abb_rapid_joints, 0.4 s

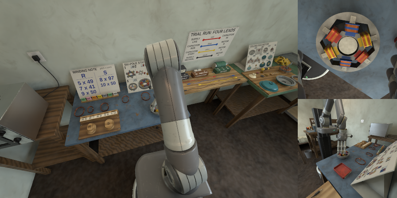R joints -12 37 -22 109 12 43 12, 577 -57 114, 2 0 -100, 67 -75 1, 152, tips 0 -92 176, 30 90 178, 0 90 178, -30 90 178. Torso joints 806. Base. Camera 16 142 871, 63 -13 -77, -20 -98 0
MoveAbsJ [-11.5,37.0,-22.1,109.3,11.6,42.9,12.5], vmax, fine, tool0;
g_MoveTo 152.3;
Set_thumb [0.0,-92.2,176.1];
Set_index [30.3,90.4,178.2];
Set_middle [0.0,90.4,177.9];
Set_ring [-30.3,89.9,178.4];
Set_torso [805.7];
Set_base [0.0,0.0,0.0];

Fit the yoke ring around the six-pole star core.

MoveAbsJ [-12.6,34.6,-23.4,108.9,8.8,46.5,12.9], vmax, fine, tool0;
Set_thumb [0.0,-92.1,176.7];
Set_index [30.3,90.3,178.3];
Set_middle [0.0,89.7,178.7];
Set_ring [-30.3,90.0,178.3];
